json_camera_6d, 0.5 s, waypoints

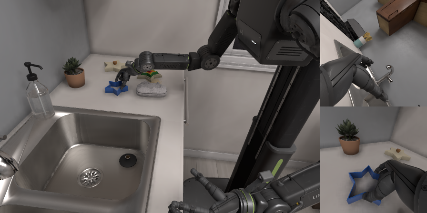R -207 -113 1053, -49 83 25, -52 -51 68, 39, tips 13 5 105, 13 75 106, 5 37 59, -8 34 53, -18 33 49. L 55 176 449, -84 -47 28, 50 -45 74, 81, tips 13 10 103, 18 -89 104, 3 -89 105, -11 -90 102, -24 -88 86. Base. Camera 1472, 5 -82 -58
{"right": {"position": [-0.207, -0.113, 1.053], "rotation": [-0.696, -0.208, -0.687, -0.522, -0.510, 0.684], "gripper": 0.039, "thumb": [0.013, 0.005, 0.105], "index": [0.013, 0.075, 0.106], "middle": [0.005, 0.037, 0.059], "ring": [-0.008, 0.034, 0.053], "little": [-0.018, 0.033, 0.049]}, "left": {"position": [0.055, 0.176, 0.449], "rotation": [0.217, -0.761, -0.611, 0.501, -0.450, 0.739], "gripper": 0.081, "thumb": [0.013, 0.010, 0.103], "index": [0.018, -0.089, 0.104], "middle": [0.003, -0.089, 0.105], "ring": [-0.011, -0.090, 0.102], "little": [-0.024, -0.088, 0.086]}, "base": [0.000, 0.000, 0.000]}

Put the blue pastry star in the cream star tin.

{"right": {"position": [-0.172, -0.172, 1.055], "rotation": [-0.690, -0.219, -0.690, -0.519, -0.515, 0.682], "gripper": 0.025, "thumb": [0.013, 0.020, 0.104], "index": [0.014, 0.059, 0.106], "middle": [0.005, 0.037, 0.055], "ring": [-0.008, 0.034, 0.051], "little": [-0.017, 0.033, 0.045]}, "left": {"position": [0.055, 0.175, 0.450], "rotation": [0.218, -0.761, -0.611, 0.501, -0.450, 0.739], "gripper": 0.081, "thumb": [0.013, 0.010, 0.103], "index": [0.018, -0.089, 0.104], "middle": [0.003, -0.089, 0.105], "ring": [-0.011, -0.090, 0.102], "little": [-0.024, -0.088, 0.086]}, "base": [0.000, 0.000, 0.000]}
